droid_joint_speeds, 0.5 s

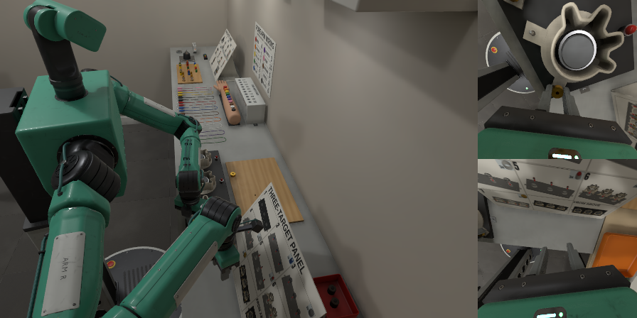R joints 117 98 -120 138 -95 90 -148, 337 -425 197, 0 0 -100, 15 -99 0, 38. L joints 54 3 -92 109 55 -97 153, 324 -112 26, 0 0 -100, 75 -66 0, 22. Torso joints 688. Base. Camera 215 -825 900, 29 73 -62, 94 -34 3

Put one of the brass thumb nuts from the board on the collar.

[0.00, 0.00, 0.00, 0.00, 0.00, 0.00, 0.00, 0.65, -0.01, 0.00, -0.01, -0.02, -0.02, 0.02, -0.01, 1.00, 0.000, 0.000, 0.000, 0.000]
